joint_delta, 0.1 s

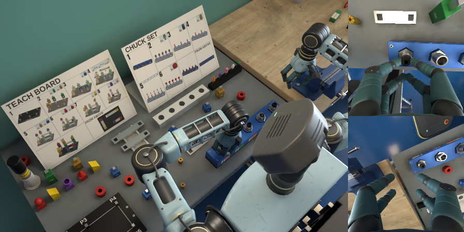R joints 85 109 -72 117 97 -102 -59, 307 -487 191, 0 -1 -100, 38 93 0, 44, tips 19 -30 131, 19 30 131, -19 29 131, -19 -30 131. L joints 79 -5 -87 98 -100 95 15, 297 -122 88, 0 0 -100, 3 -100 0, 12, tips 19 14 130, 19 -15 130, -19 -5 130, -19 6 130. Torso joints 725. Base. Camera -24 393 1119, 44 -37 -82, -64 -77 0

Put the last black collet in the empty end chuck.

Rt500500500i500499500m500500500r500500500 L500500500500500500500488t500499500i500499500m500501500r500501500 B500500500
